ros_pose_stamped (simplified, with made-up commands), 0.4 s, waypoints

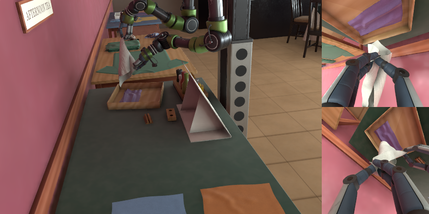R 494 -152 375, 28 -3 -96, -73 64 -23, 0, tips 0 -4 145, 12 2 146, -12 3 148. L 442 -61 221, 57 -46 -68, 68 73 7, 0, tips 0 7 146, 12 -2 147, -12 -2 147. Base. Camera 460 1632 743, -8 -90 -42, -99 12 -7
right_pose: {position: {x: 0.4943, y: -0.1524, z: 0.3745}, orientation: {x: -0.417, y: 0.898, z: -0.073, w: 0.121}}
right_gripper: {position: 0.0000}
right_thumb: {thumb_x: 0.0000, thumb_y: -0.0039, thumb_z: 0.1454}
right_index: {index_x: 0.0115, index_y: 0.0023, index_z: 0.1462}
right_middle: {middle_x: -0.0115, middle_y: 0.0034, middle_z: 0.1480}
left_pose: {position: {x: 0.4418, y: -0.0614, z: 0.2206}, orientation: {x: 0.350, y: 0.848, z: -0.117, w: 0.381}}
left_gripper: {position: 0.0000}
left_thumb: {thumb_x: 0.0000, thumb_y: 0.0068, thumb_z: 0.1457}
left_index: {index_x: 0.0115, index_y: -0.0018, index_z: 0.1469}
left_middle: {middle_x: -0.0115, middle_y: -0.0025, middle_z: 0.1474}
base: {forward: 0.0000, left: 0.0000, turn_left: 0.000}

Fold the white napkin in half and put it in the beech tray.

right_pose: {position: {x: 0.4859, y: -0.1659, z: 0.3702}, orientation: {x: -0.449, y: 0.884, z: -0.065, w: 0.109}}
right_gripper: {position: 0.0004}
right_thumb: {thumb_x: 0.0000, thumb_y: 0.0159, thumb_z: 0.1341}
right_index: {index_x: 0.0115, index_y: -0.0125, index_z: 0.1387}
right_middle: {middle_x: -0.0115, middle_y: -0.0152, middle_z: 0.1384}
left_pose: {position: {x: 0.4429, y: -0.0411, z: 0.2406}, orientation: {x: 0.417, y: 0.843, z: -0.101, w: 0.325}}
left_gripper: {position: 0.0002}
left_thumb: {thumb_x: 0.0000, thumb_y: -0.0138, thumb_z: 0.1344}
left_index: {index_x: 0.0115, index_y: 0.0152, index_z: 0.1380}
left_middle: {middle_x: -0.0115, middle_y: 0.0151, middle_z: 0.1383}
base: {forward: 0.0000, left: 0.0002, turn_left: 0.000}
